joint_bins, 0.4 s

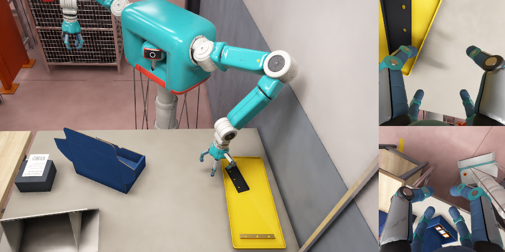R joints 53 103 -39 141 103 -83 -63, 296 -355 328, 13 0 -99, -49 87 -7, 39, tips 0 -26 123, 27 0 123, 0 26 123, -26 0 123. L joints 56 114 -108 128 -100 37 55, 191 505 111, 0 -6 -100, 87 49 -3, 100, tips 0 57 123, 57 0 123, 0 -57 123, -57 0 124. Torso joints 596. Base. Camera 858 901 1061, -55 -46 -70, -69 72 7

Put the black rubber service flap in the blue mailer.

128 127 128 128 127 128 129 79 128 128 128 128 128 128 128 128 128 128 128 128 120 148 93 104 144 94 40 204 128 128 128 128 128 128 128 128 128 128 128 128 129 128 128 128
